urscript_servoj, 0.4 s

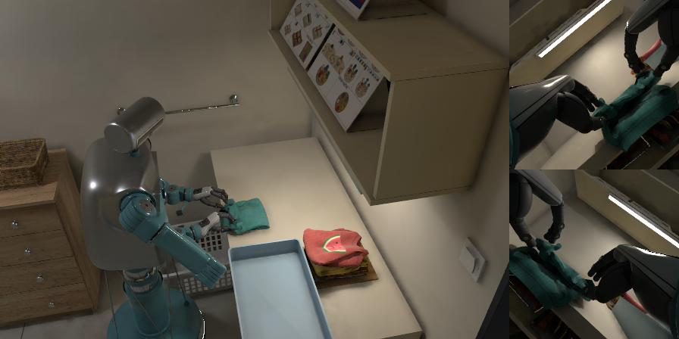R joints 57 27 -118 123 -56 -97 101, 393 -25 53, 76 21 -61, 59 17 79, 22, tips 15 28 124, 21 65 126, 4 65 125. L joints -8 36 -45 129 -77 -41 88, 394 110 52, 76 -20 -62, -60 15 -79, 23, tips 15 -28 124, 21 -66 126, 4 -65 125. Torso joints 265. Base. Camera 232 -1427 1378, 16 79 -60, 98 -22 -3
servoj([0.9967, 0.4628, -2.0541, 2.1505, -0.9795, -1.6910, 1.7548]) # right
rq_move(195) # right
set_thumb([0.015, 0.028, 0.124]) # right
set_index([0.021, 0.065, 0.126]) # right
set_middle([0.004, 0.065, 0.125]) # right
servoj([-0.1397, 0.6365, -0.7864, 2.2585, -1.3355, -0.7076, 1.5291]) # left
rq_move(195) # left
set_thumb([0.015, -0.028, 0.124]) # left
set_index([0.021, -0.066, 0.126]) # left
set_middle([0.004, -0.065, 0.125]) # left
set_torso([0.265])
set_base([0.000, 0.000, 0.0000])

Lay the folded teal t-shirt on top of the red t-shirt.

servoj([1.0156, 0.4759, -2.0292, 2.2045, -0.9327, -1.6892, 1.7126]) # right
rq_move(188) # right
set_thumb([0.015, 0.026, 0.124]) # right
set_index([0.021, 0.067, 0.126]) # right
set_middle([0.004, 0.067, 0.125]) # right
servoj([-0.1276, 0.6449, -0.7809, 2.3053, -1.2404, -0.7211, 1.4436]) # left
rq_move(188) # left
set_thumb([0.015, -0.027, 0.124]) # left
set_index([0.021, -0.067, 0.126]) # left
set_middle([0.004, -0.067, 0.125]) # left
